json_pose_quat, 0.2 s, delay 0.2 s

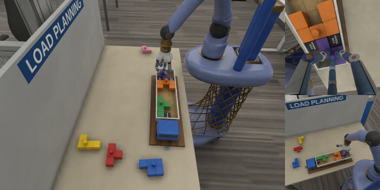R 374 169 99, 0 1 -100, 70 -71 -1, 12, tips 0 -16 146, 12 7 146, -11 6 147. Base. Camera 452 1045 803, 4 -69 -72, -100 -6 1
{"arm": {"position": [0.374, 0.169, 0.099], "rotation": [0.004, -0.926, -0.378, 0.000], "gripper": 0.012, "thumb": [0.000, -0.016, 0.146], "index": [0.012, 0.007, 0.146], "middle": [-0.011, 0.006, 0.147]}, "base": [0.000, 0.000, 0.000]}

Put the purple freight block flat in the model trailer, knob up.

{"arm": {"position": [0.374, 0.167, 0.106], "rotation": [0.004, -0.927, -0.374, 0.000], "gripper": 0.024, "thumb": [0.000, -0.023, 0.146], "index": [0.019, 0.011, 0.146], "middle": [-0.020, 0.011, 0.146]}}
